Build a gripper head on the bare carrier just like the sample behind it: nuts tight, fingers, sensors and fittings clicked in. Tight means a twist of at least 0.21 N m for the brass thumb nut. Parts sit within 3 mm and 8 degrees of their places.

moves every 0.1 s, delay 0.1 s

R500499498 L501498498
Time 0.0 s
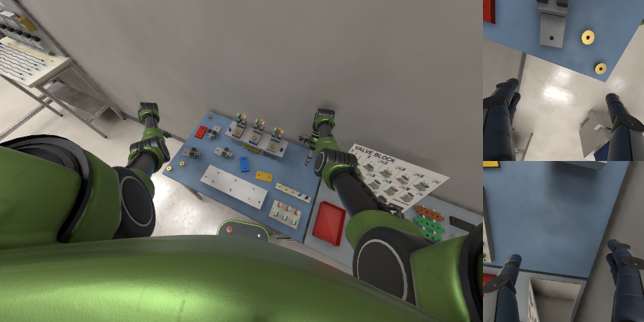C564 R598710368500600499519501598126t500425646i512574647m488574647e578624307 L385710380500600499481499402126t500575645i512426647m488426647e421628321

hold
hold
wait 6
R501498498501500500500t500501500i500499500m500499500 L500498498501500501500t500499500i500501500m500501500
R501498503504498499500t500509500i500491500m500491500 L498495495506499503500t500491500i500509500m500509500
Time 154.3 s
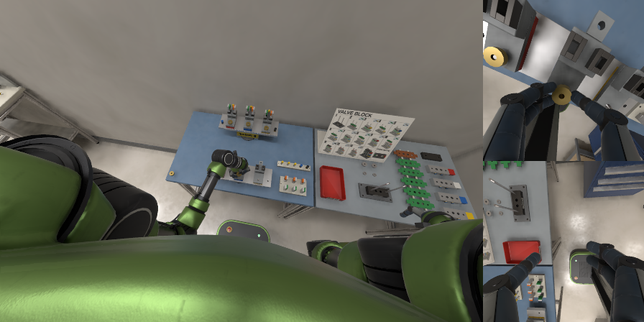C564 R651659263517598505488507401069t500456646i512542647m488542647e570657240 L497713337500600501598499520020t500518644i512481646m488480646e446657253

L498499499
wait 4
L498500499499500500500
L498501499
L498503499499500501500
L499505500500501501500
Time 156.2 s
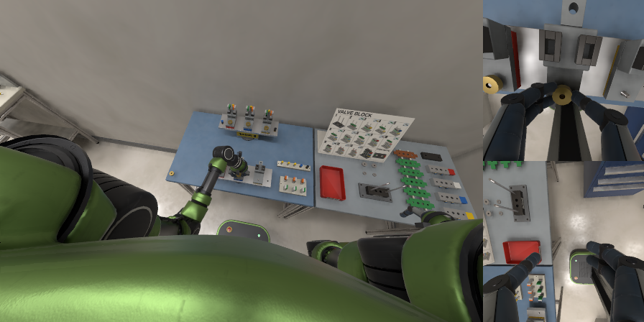C564 R651659263517598505488507401069t500456646i512542647m488542647e570657240 L497717337499600500598501482020t500519645i512482646m488481646e448658259

L497499500500500499500t500492498i500506498m500507498
L496497498t500497499i500502499m500502499
L494497488t500501500i500499500m500499500
L495497477t500501499i500497500m500497500
L504498475t500502499i500496500m500496500
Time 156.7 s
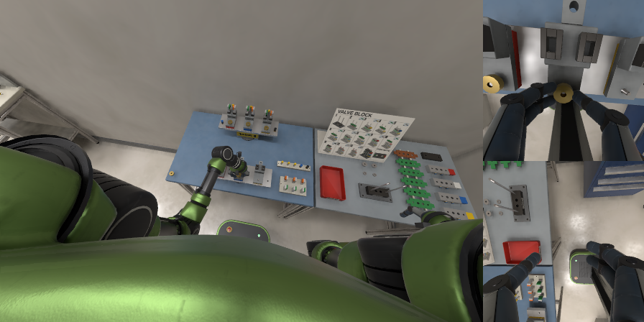C564 R651660262517598505488507401069t500456646i512542647m488542647e569657239 L496716335500600500598500482024t500522645i512480646m488481646e448658258

L515498483t500503500i500497500m500495500
L517499502t500505501i500496500m500495500
L513499519t500504501i500498500
L510500532t500503500i500502499m500497500
L508500536t500502500i500508498
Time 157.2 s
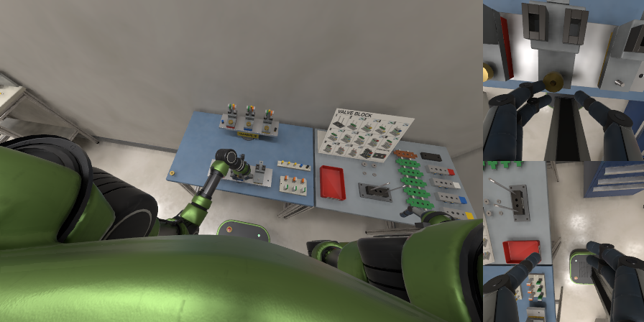C564 R651659263517598505488507401069t500456646i512542647m488542647e570657241 L501716334500600500598500482039t500526645i512464648m488475646e448658258

L497501528i500512498
L487501514i500508499m500509499
L482502484i500502500m500511499
L485501459
L498500458m500501500
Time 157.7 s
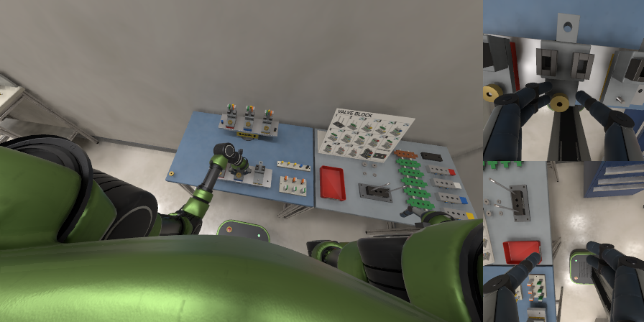C564 R650660262517598505488507401069t500456646i512542647m488542647e569657239 L498716338500600500598500482035t500527645i512475646m488474646e449658261

L511500475
L514500501
L511500522m500499500
L509499534i500503500
L507499537i500509499
